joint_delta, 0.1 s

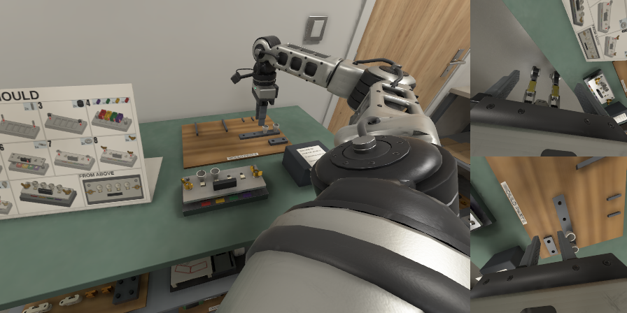R joints 59 89 -50 83 -92 98 -49, 356 -570 107, 0 0 -100, 68 -73 0, 35. L joints 129 15 -102 76 -53 99 -120, 434 41 305, 0 0 -100, 0 -100 0, 110. Torso joints 382. Base. Head -53 40. Camera 91 -68 405, 46 -62 -64, -80 -60 0

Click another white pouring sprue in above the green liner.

R500467504388462493412500 B500500500
